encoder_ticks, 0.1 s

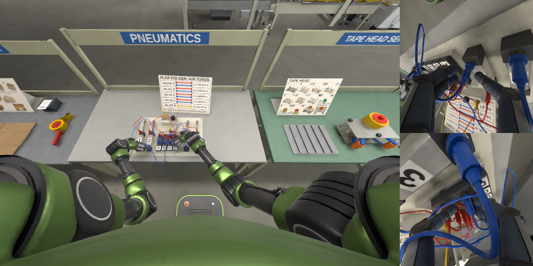R joints -36 12 73 -11 -41 -96, 527 173 81, 7 69 -72, -89 36 26, 31, tips 0 -26 146, 12 22 146, -12 22 147. L joints 36 -1 91 19 -59 -152, 489 382 80, 28 -52 -81, 58 76 -29, 28, tips 0 24 145, 12 -22 147, -12 -22 147. Torso joints 798. Base. Head 0 60. Camera 99 2 937, 50 0 -87, 0 -100 0
1641,2183,2873,1921,1581,958,31,0,-26,146,12,22,146,-12,22,147,2461,2042,3088,2260,1376,315,28,0,24,145,12,-22,147,-12,-22,147,798,0,0,2048,2049,2730

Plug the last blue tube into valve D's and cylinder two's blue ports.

1657,2161,2924,1943,1556,926,8,0,-9,141,12,11,144,-12,11,144,2481,2044,3113,2267,1345,303,27,0,22,146,12,-21,147,-12,-21,147,798,0,0,2048,2049,2730
